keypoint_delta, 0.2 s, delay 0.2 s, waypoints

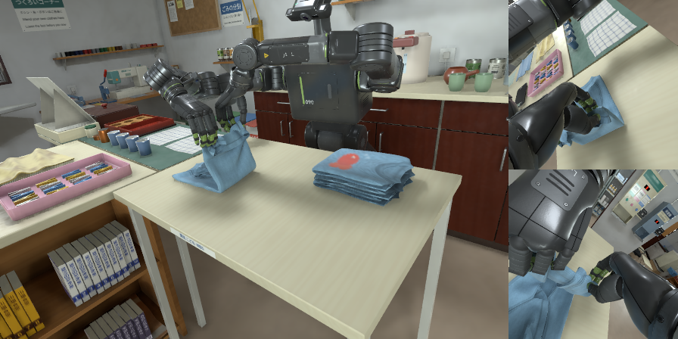R -155 254 799, 13 99 -9, 74 -15 -65, 2, tips 16 43 122, 21 60 125, 4 58 125, -12 54 122, -27 56 109. L -75 255 901, 12 99 -10, 81 -15 -56, 4, tips 16 -41 123, 21 -59 125, 4 -59 125, -13 -54 122, -28 -56 109. Base. Camera 404, -4 40 91, 99 11 0

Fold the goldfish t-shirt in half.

R501501499504499496497500502t502511495i500489496m500495498r500502500l500500500 L501500499496501503503500498t501486495i500510497m501504498r500501500l500500500 B500500500
